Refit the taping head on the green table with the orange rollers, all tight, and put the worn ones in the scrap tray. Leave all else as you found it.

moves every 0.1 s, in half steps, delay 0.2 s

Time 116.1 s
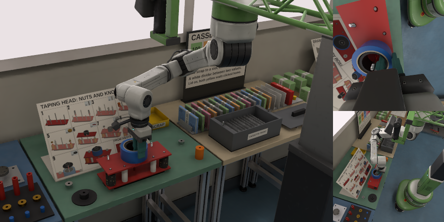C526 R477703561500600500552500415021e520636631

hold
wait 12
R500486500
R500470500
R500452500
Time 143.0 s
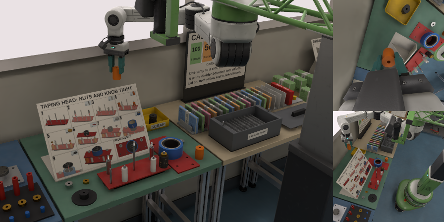C526 R449653647500600500593500464034e531590644

R503498409
R503514396
R503524389
R503536382e470522494
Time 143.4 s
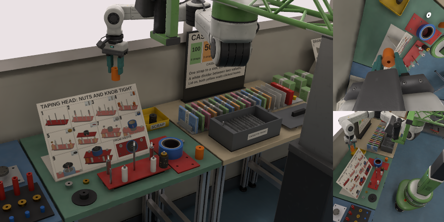C526 R449651630500600500593500464034e530588644

R505542379e458532490
R505546376e449530486
R503542375
R503546375
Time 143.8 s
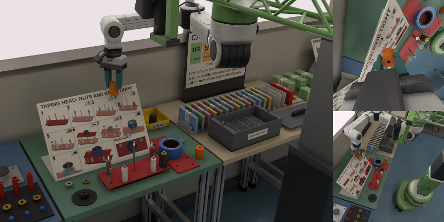C526 R450658605500600500593500464034e521593642

R505544376
R505546376
R504546377
R503548385
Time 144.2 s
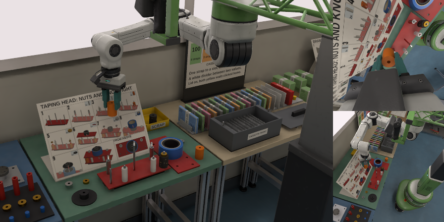C526 R451669579500600500593500464034e506599635

R504552397
R503562416e448552453
R502572435
R502578455
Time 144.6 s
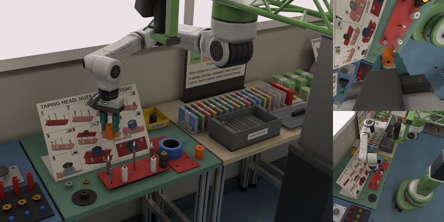C526 R451679556500600500593500464034e491608624

R502576472
R502560487
R501540496
R500522500
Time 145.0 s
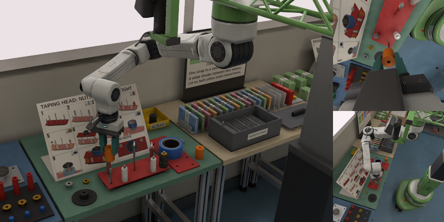C526 R452695547500600500593500464034e488618618

R499510502
hold
R500500500
hold
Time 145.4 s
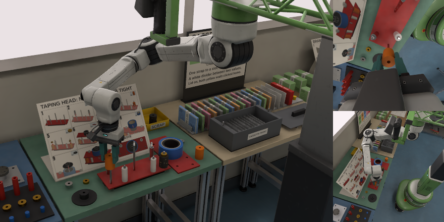C526 R451700547500600500593500464034e488619618

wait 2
R502500501
R504502501
R504506501
R502508501
R500510500
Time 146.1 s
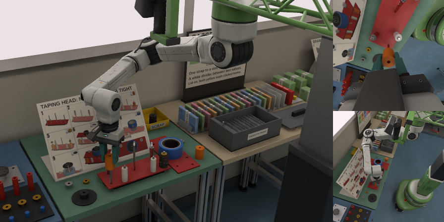C526 R452700547500600500593500464034e488620618

R500510500
R501508498
hold
hold
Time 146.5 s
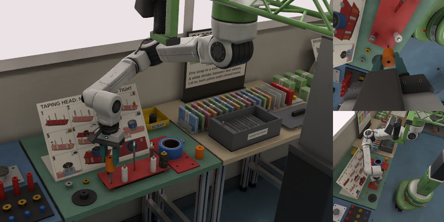C526 R452703548500600500593500464034e488621618

hold
R500510500
R502522501
R502536501
R502544501
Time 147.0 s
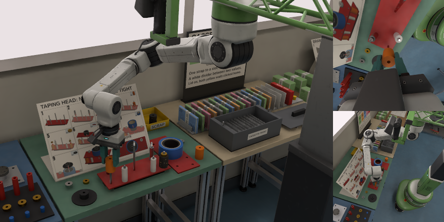C526 R452704547500600500593500464034e488622617

R500548500
R500544500
R503534500
R503522500
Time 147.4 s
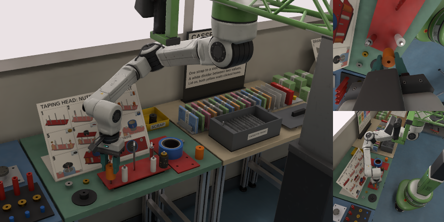C526 R452713548500600500593500464034e489627616

R502512501
R502508501500500500516
hold
hold
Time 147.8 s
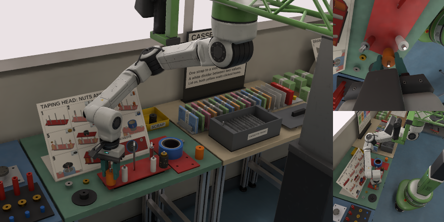C526 R452718547500600500593500464034e489629615

hold
hold
hold
hold
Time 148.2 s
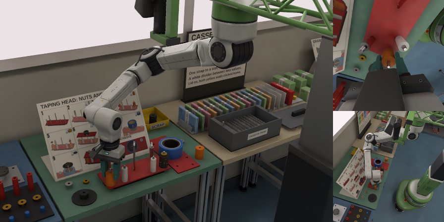C526 R452718548500600500593500464046e489629615

hold
R500484497
R500464497500498500487
R498438499
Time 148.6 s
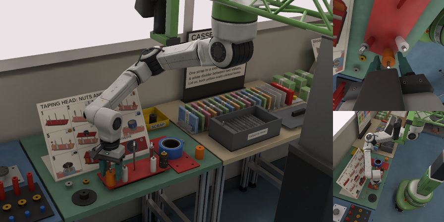C526 R452717547500600500593500464050e489629615

R494422501e497462515
R485430504e495464511
R473452508e493478503
R454486514e489492492
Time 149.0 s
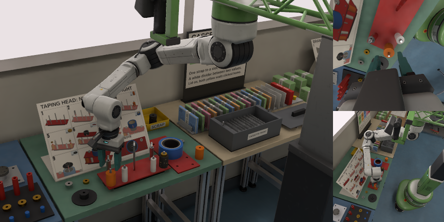C526 R451703548500600500594500465044e488621618

R437516516
R423550519
R419574521
R433590519
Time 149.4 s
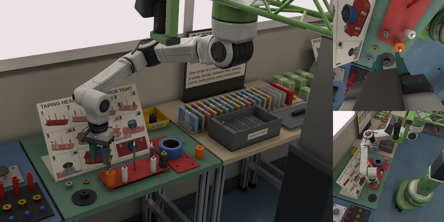C526 R438706551500600500594500465037e485622614

R452592515
R474574509
R490550503
R500524500
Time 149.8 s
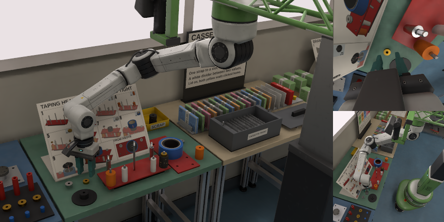C526 R427723554501600500594499465037e482631606

hold
hold
R500500500
hold
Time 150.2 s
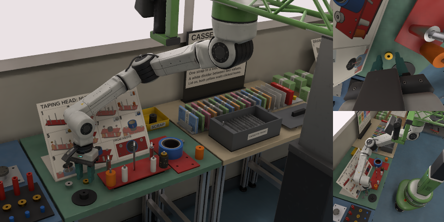C526 R427726554500600500594500465037e482633605

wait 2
R500506500
R500514500500500500463
R502516501
R502510501
R500504500
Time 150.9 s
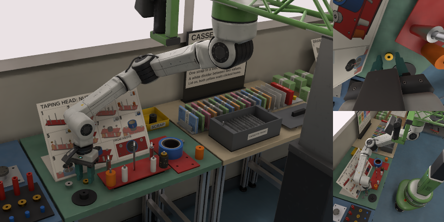C526 R427728554500600500594500465037e482634604

hold
hold
hold
hold
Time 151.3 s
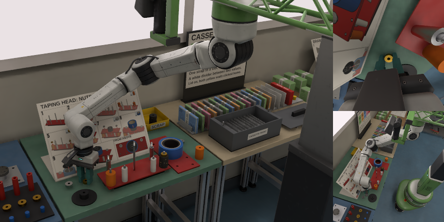C526 R427729554500600500594500465023e483634604

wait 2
R500486500
R503470500
R511450498
R525434493
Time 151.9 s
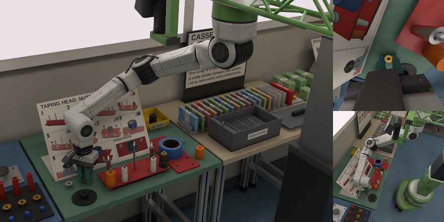C526 R427727554500600500594500465022e482633605

R548424485
R570424481
R584432479e521472537
R584442479
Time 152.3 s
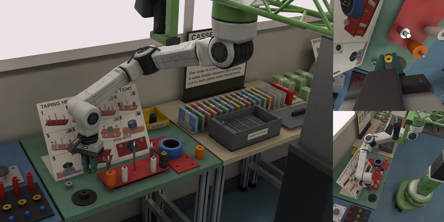C526 R436712552499600500594501465022e485625613

R567462481
R546484486
R526504491
R511514495
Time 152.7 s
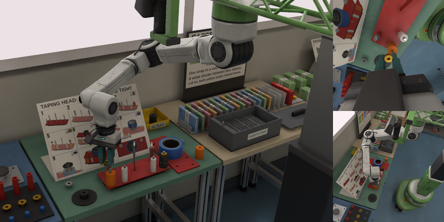C526 R450704548500600500594500465022e488621618

R503516500
R500510500
R500504500
hold
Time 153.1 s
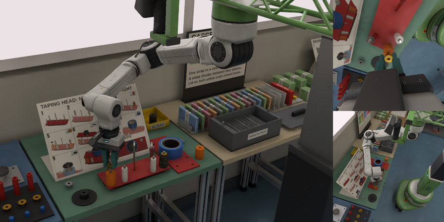C526 R452706547500600500594500465022e488623617

R500500500
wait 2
R500502500
R500504500
R500508500
R500510500
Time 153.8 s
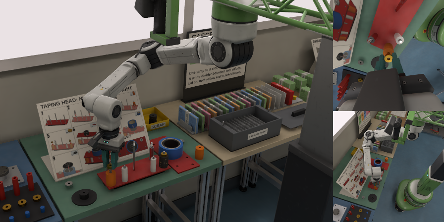C526 R452707548500600500594500465022e489623617

R500510500
R500510500
R500510500
R500510500
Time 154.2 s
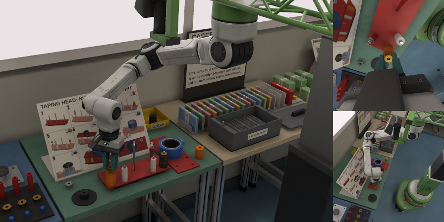C526 R452709548500600500594500465022e489625617

R500510500
R500512500
R500510500500502500515
hold
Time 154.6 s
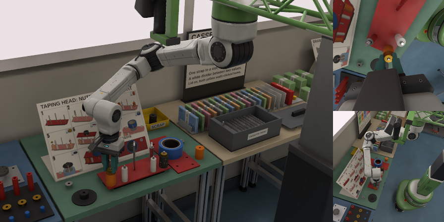C526 R452711548500600500594500465022e489626616

hold
hold
hold
hold
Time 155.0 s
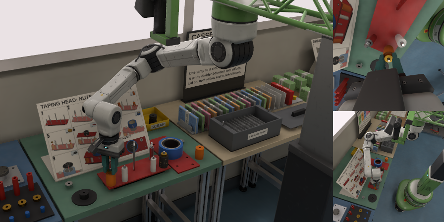C526 R452712548500600500593500464031e489626616

hold
hold
R503486500
R503470500
R507456500
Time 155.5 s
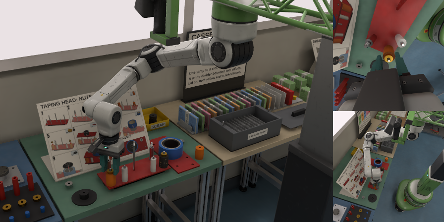C526 R452712548500600500593500464037e489626616

R515450503
R535460505500498500500
R558474512
R587486520
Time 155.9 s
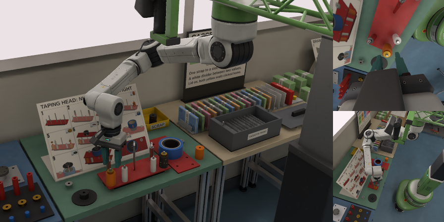C526 R455703548500600500593500464037e490621620

R602492529e561498548
R607494539
R605494550
R597494564
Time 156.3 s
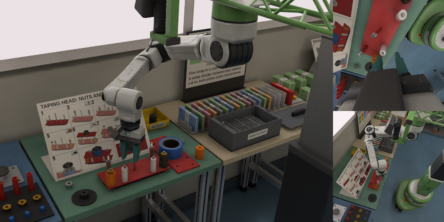C526 R475701554500600500594500465037e502619629

R587494574
R576494579
R564498575
R547510558
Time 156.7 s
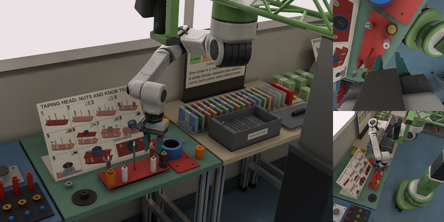C526 R494699569500600500594500465037e523611641

R529526538
R513544519
R504554508
R500546500
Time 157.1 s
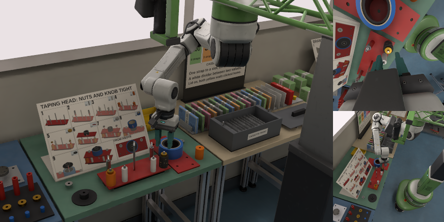C526 R501704578500600500594500465037e534609644

R500530500500500500462
R500518500
R500510500
hold
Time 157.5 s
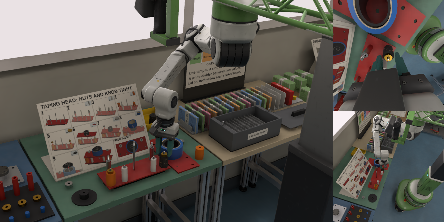C526 R501712578500600500594500465037e534614643

hold
hold
hold
hold
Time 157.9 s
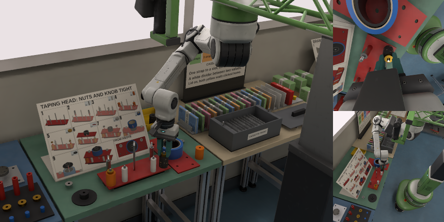C526 R501712578500600500594500465022e534614643

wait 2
R500486500
R500470500
R500458500
R503456502
R514468518
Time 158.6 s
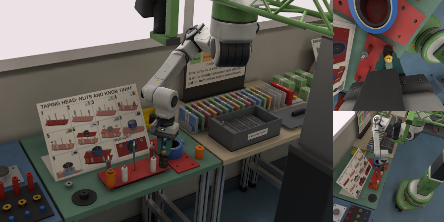C526 R501709578500600500594500465022e534611644

R528486537
R546506560
R562520578
R572528593e615460501
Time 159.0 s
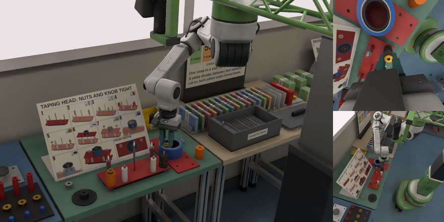C526 R505703583500600500594500465022e543603646

R574530597e649486488
R574534597e671516470
R573540591e666536453
R562546576e628544451
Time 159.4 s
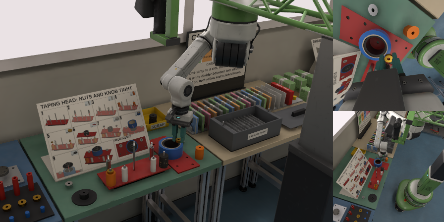C526 R519709602500600500594500465022e573599643

R545552557e592556453
R524556535503500500500e555564463
R511558515e521558478
R502546504
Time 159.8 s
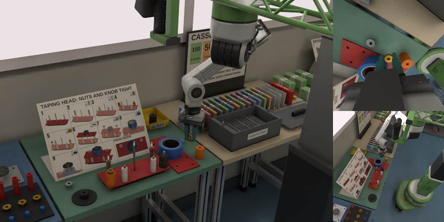C526 R531720617500600499593500465022e594610634

R502532501
R500518500
R500510500500500500515
R500504500
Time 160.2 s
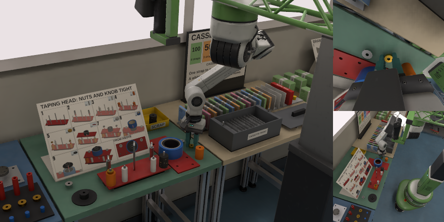C526 R532729618500600500593500464022e593616633

hold
hold
hold
hold
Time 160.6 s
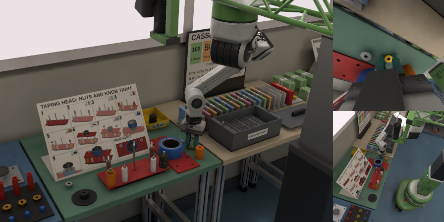C526 R532729618500600500593500464028e593617633

hold
hold
R498484499
R498466499
R500438500
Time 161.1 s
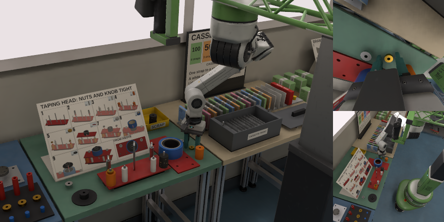C526 R532729618500600500593500464037e593616633

R500418497499500502512
R491414489e513444502
R481426474500502500500
R463442449498506499500
